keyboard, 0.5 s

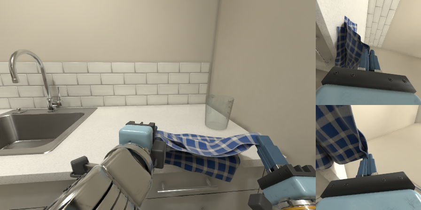R 258 185 294, 2 -47 88, 6 -88 -47, 3. L -17 159 295, 17 14 98, 2 -99 13, 6. Camera 1201, 0 29 96, 100 0 0

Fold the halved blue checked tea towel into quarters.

R> a9 r29 w1 k8 q9 l1 x1 L> a10 r28 w9 i1 e2 x4
